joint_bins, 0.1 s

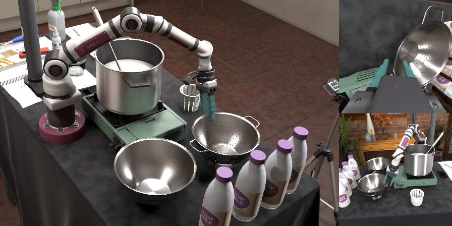R joints 31 51 69 -42 65 -25, 422 -346 118, -7 -36 -93, -16 -92 36, 40. Camera -521 -1207 1044, 53 61 -59, 79 -61 7

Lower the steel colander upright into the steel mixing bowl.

128 129 128 128 127 128 127
